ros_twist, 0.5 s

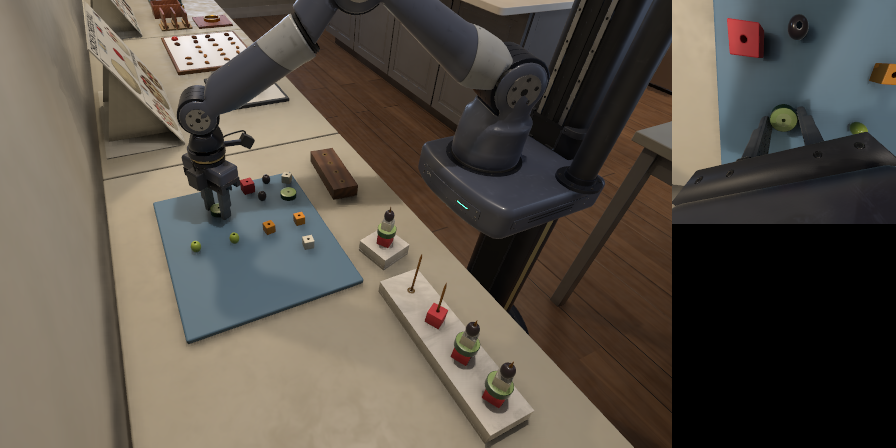R 624 -153 24, 0 0 -100, -48 88 0, 39. Base. Camera 714 554 590, -35 -66 -66, -90 43 5

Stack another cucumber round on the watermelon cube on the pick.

twist: {linear: {x: 0.002, y: 0.001, z: 0.016}, angular: {x: 0.00, y: 0.00, z: 0.00}}
gripper: {position: 0.030}
cmd_vel: {linear: {x: 0.000, y: 0.000}, angular: {z: 0.000}}
